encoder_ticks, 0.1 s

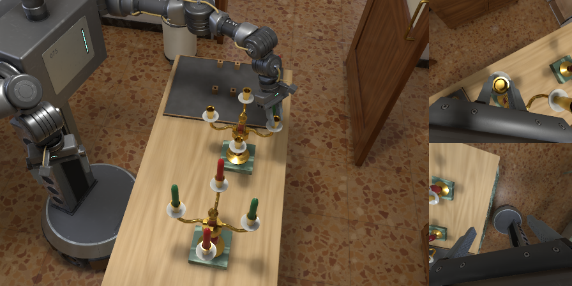R joints 153 53 -125 134 -80 37 -152, 360 -359 1240, 0 0 -100, -72 -70 0, 110. L joints 94 10 -95 31 -68 8 88, 781 202 1085, 36 -18 -92, -43 -90 1, 30. Torso joints 827. Base. Camera 951 -783 2200, -23 57 -79, 91 41 4
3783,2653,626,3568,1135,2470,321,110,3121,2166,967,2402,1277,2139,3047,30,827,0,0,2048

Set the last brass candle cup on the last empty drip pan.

3783,2653,626,3568,1135,2471,321,110,3121,2162,964,2394,1275,2145,3044,19,827,0,0,2048
